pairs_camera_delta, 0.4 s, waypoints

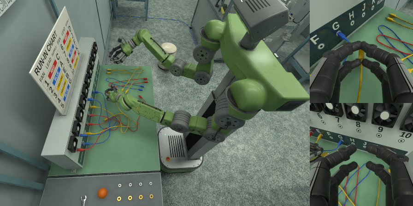R -282 -299 1042, -82 54 21, -40 -78 47, 15, tips 18 -15 147, 18 16 147, -18 16 147, -18 -16 147. L -304 -71 1037, -62 -27 73, 74 -50 44, 0, tips 18 3 146, 18 -5 148, -18 -7 145, -18 8 146. Base. Camera 941, 11 -56 -82

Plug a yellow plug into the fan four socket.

R: position x=+0 y=+0 z=+0 rotation rx=-0.2 ry=+0.2 rz=+0.2 grip=+1 thumb thumb_x=+0 thumb_y=-1 thumb_z=+0 index index_x=+0 index_y=+0 index_z=+0 middle middle_x=+0 middle_y=+1 middle_z=+0 ring ring_x=+0 ring_y=-1 ring_z=+0 | L: position x=+22 y=+5 z=-76 rotation rx=+1.9 ry=-11.0 rz=-18.2 grip=+1 thumb thumb_x=+0 thumb_y=-33 thumb_z=-24 index index_x=+0 index_y=+48 index_z=-42 middle middle_x=+0 middle_y=+43 middle_z=-34 ring ring_x=+0 ring_y=-43 ring_z=-34 | base forward=+0 left=+0 turn_left=+0.0
